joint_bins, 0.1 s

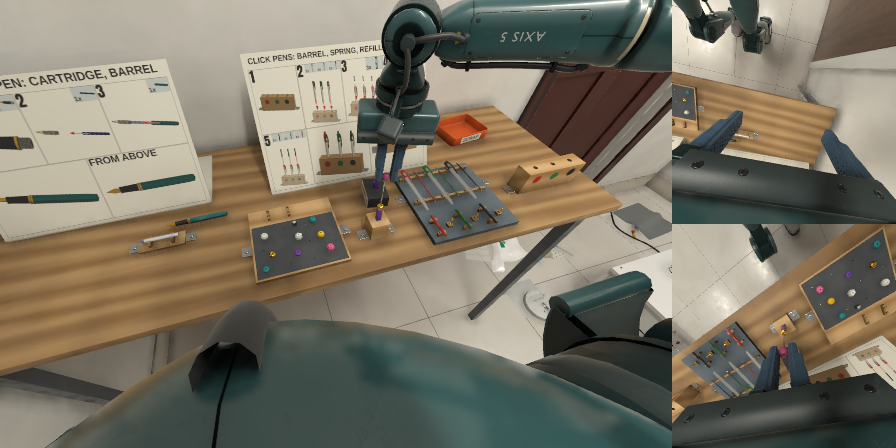R joints 110 49 -107 109 -78 85 -103, 433 -208 167, 0 0 -100, 34 94 0, 14. L joints 8 113 13 121 121 -95 33, 311 365 287, 0 0 -100, 0 100 0, 110. Torso joints 355. Base. Head -16 51. Camera 103 -21 477, 61 -18 -77, -28 -96 0

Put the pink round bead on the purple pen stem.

127 128 128 128 127 127 128 0 128 128 128 128 128 128 128 255 128 128 128 128 128 128
